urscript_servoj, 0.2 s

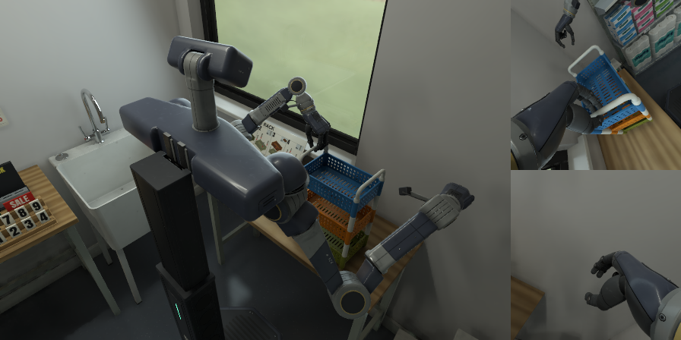R joints 80 48 -46 92 61 -60 -20, 539 -481 426, 48 0 -88, 88 0 48, 40, tips 15 19 124, 24 74 125, 6 74 125, -10 40 66, -21 39 59. L joints 8 66 -36 75 71 -102 -40, 504 -6 437, 1 2 -100, 1 100 2, 8, tips 15 -36 124, 23 -59 125, 6 -59 125, -10 -43 56, -22 -42 51. Torso joints 731. Base. Camera -365 -600 1138, 54 58 -62, 72 -70 -3
servoj([1.3901, 0.8315, -0.8086, 1.6121, 1.0729, -1.0461, -0.3539]) # right
rq_move(148) # right
set_thumb([0.015, 0.019, 0.124]) # right
set_index([0.024, 0.074, 0.125]) # right
set_middle([0.006, 0.074, 0.125]) # right
set_ring([-0.010, 0.040, 0.066]) # right
set_little([-0.021, 0.039, 0.059]) # right
servoj([0.1352, 1.1456, -0.6282, 1.3147, 1.2318, -1.7737, -0.7067]) # left
rq_move(233) # left
set_thumb([0.015, -0.036, 0.124]) # left
set_index([0.023, -0.059, 0.125]) # left
set_middle([0.006, -0.059, 0.125]) # left
set_ring([-0.010, -0.043, 0.056]) # left
set_little([-0.022, -0.042, 0.051]) # left
set_torso([0.731])
set_base([0.000, 0.000, 0.0000])

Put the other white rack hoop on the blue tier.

rq_move(147) # right
set_middle([0.007, 0.075, 0.126]) # right
servoj([0.1388, 1.1343, -0.6313, 1.3199, 1.2268, -1.7688, -0.7118]) # left
rq_move(255) # left
set_thumb([0.016, -0.047, 0.120]) # left
set_index([0.022, -0.053, 0.123]) # left
set_middle([0.006, -0.054, 0.123]) # left
set_ring([-0.010, -0.044, 0.055]) # left
set_base([0.000, 0.000, -0.0001])
